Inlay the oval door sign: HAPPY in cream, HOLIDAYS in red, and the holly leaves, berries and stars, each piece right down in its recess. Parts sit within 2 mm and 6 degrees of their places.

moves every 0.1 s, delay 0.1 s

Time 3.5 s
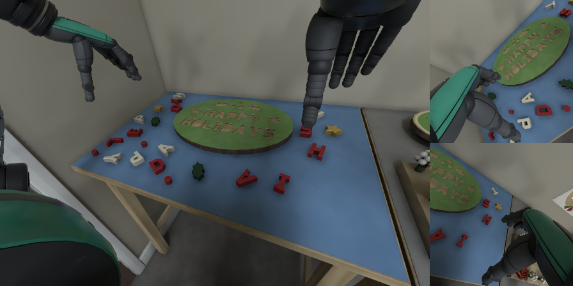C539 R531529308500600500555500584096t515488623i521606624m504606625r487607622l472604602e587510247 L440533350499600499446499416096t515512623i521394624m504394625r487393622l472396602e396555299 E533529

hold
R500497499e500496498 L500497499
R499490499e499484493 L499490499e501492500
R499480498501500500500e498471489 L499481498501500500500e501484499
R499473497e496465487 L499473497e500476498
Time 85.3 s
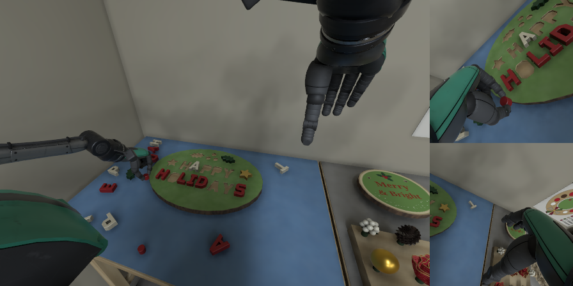C533 R539534319500600500555500583096t515488623i521606624m504606625r487607622l472604602e590507246 L434611375499600499458499409006t515468624i516438625m506455565r490459558l479460553e385532285 E533529

L555497540501497500500
L555500540501496500500
L555502540501496500500
L555502540501497500500e545518542
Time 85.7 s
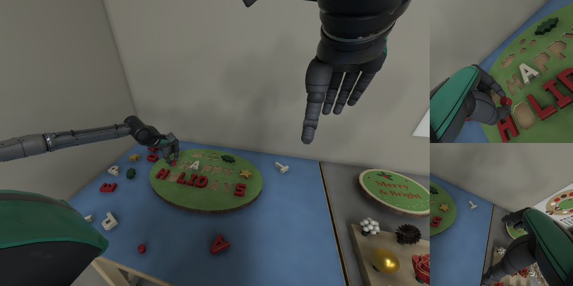C533 R539533319500600500555500583096t515488623i521606624m504606625r487607622l472604602e590507246 L456611391499600499462499408006t515468624i516438625m506455564r490459558l479459552e396541305 E533529

L554502540501497500500e551515540
L553501540501497501500e555513535
L551504537501497501500e558513530
L543504532501497500500
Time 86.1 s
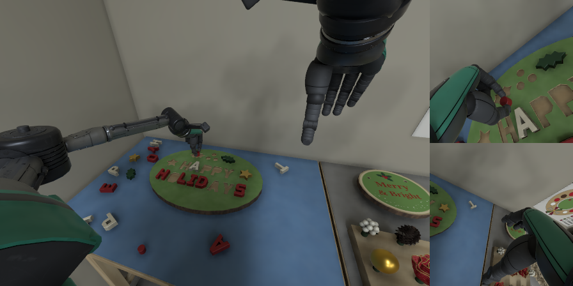C533 R539534319500600500555500583096t515488623i521606624m504606625r487607622l472604602e590507246 L478612407499600499466499406006t515468624i516438625m506455564r490459558l479459552e416548321 E533529

L531507523
L516510513
L506512506
L499510502
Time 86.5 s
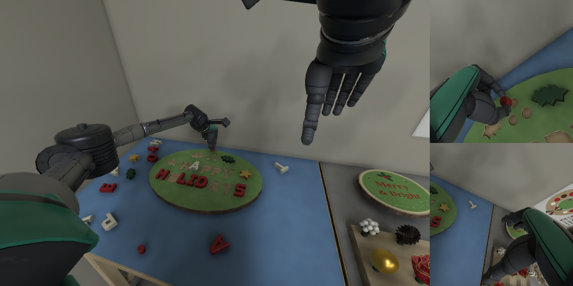C533 R539534319500600500555500583096t515488623i521606624m504606625r487607622l472604602e590507246 L492615417499600499469499405006t515468624i516438625m506455564r490459558l479459552e434552327 E533529

L499506500t503492498r500499499
hold
hold
hold
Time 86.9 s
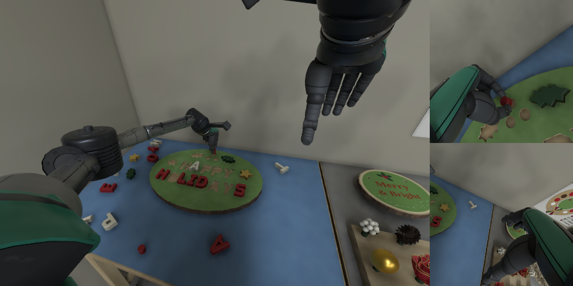C533 R539534319500600500555500583096t515488623i521606624m504606625r487607622l472604602e590507246 L492618418499600500469499405006t517468625i516438625m506455564r490458557l479459552e435553328 E533529

L501502500501500501500t500492498
L501505499
L501507499501500501500
L500507500
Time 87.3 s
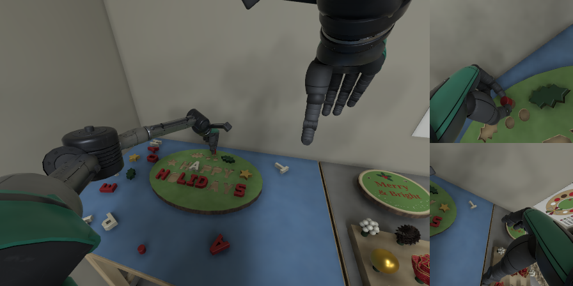C533 R539534319500600500555500583096t515488623i521606624m504606625r487607622l472604602e590507246 L493619418499600500469500405006t516468624i516438625m506455564r490458557l479459552e435553328 E533529

L500507500
L500507499
hold
L500502500
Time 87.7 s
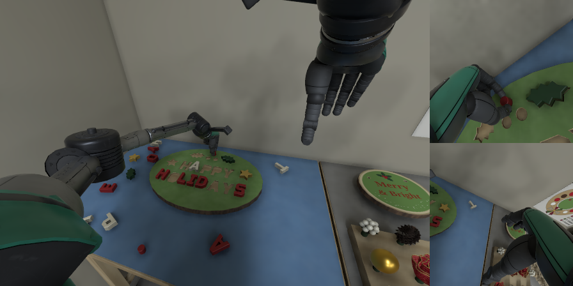C533 R539534319500600500555500583096t515488623i521606624m504606625r487607622l472604602e590507246 L492622418498600501469500405006t516468625i516438625m506455564r490458557l479459552e436554328 E533529

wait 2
Lt500494499i500505499
Lt500498500i500502500
Lt500501500i500499500
L500500500t500501500i500499500
Lt500502500i500498500
Lt500503500i500498500
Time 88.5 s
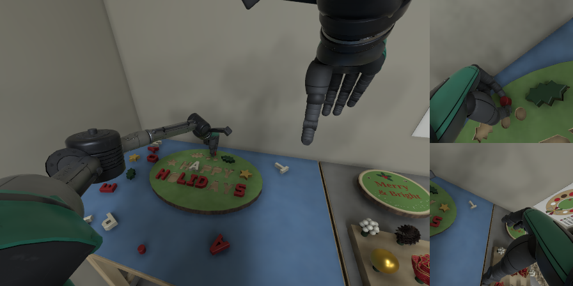C533 R539534319500600500555500583096t515488623i521606624m504606625r487607622l472604602e590507246 L492622418498600501469500405008t516469625i515436626m506455564r490458557l479459552e436555327 E533529

Lt500505500i500496500
Lt500505500
Lt500503500
Lt500501500
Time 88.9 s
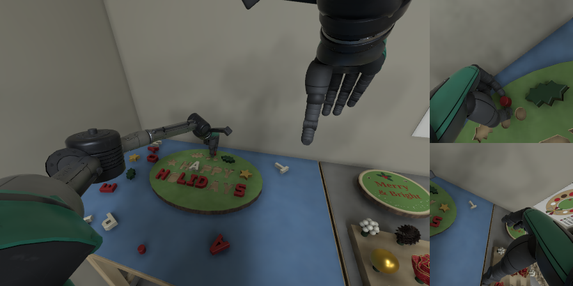C533 R539534319500600500555500583096t515488623i521606624m504606625r487607622l472604602e590507246 L493622418498600501469500405015t516474625i515433626m506455564r490458557l479459552e436555327 E533529

L500498500
L500489500t500499500
L499479498m500500502r500500502l500500502
L495476490500503500500m500502504l500501502
L489479479500507500500m500501503r500502506l500502505
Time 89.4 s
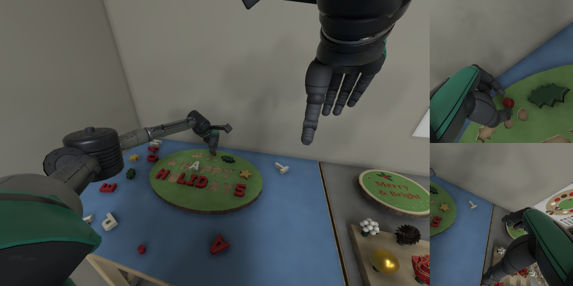C533 R539534319500600500555500583096t515488623i521606624m504606625r487607622l472604602e590507246 L493618417498600501469501405015t516474625i515432626m506455564r490458558l478459552e435553327 E533529

L480485461500513499500m500502505
L472491445499519499500t499500500m500502504r500500504l501501504
L467496436499522500500m500501504r500500502
L467496434499523500500r500500502l501500502
